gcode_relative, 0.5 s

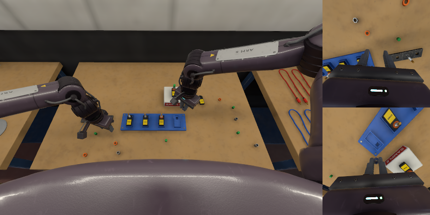R 465 -115 119, 0 0 -100, 68 73 0, 13. L 360 269 98, 0 -1 -100, 32 95 0, 42. Base. Head 0 60. Camera 124 2 703, 50 0 -86, 0 -100 0

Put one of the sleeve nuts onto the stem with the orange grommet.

T1 G91 G1 X-11.3 Y91.9 Z-0.5 A-0.1 B-0.2 C15.1 S0.0
T2 G91 G1 X-74.0 Y81.6 Z-37.0 A0.1 B-0.1 C-17.5 S35.2
